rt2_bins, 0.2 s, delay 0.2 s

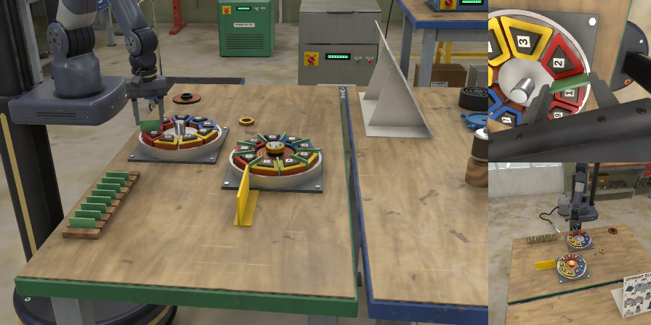R 329 -147 92, 0 0 -100, -94 -35 0, 57. Base. Camera 813 -1547 641, -14 89 -43, 99 14 -3

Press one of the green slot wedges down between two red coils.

0 128 128 120 128 128 128 142 128 128 128
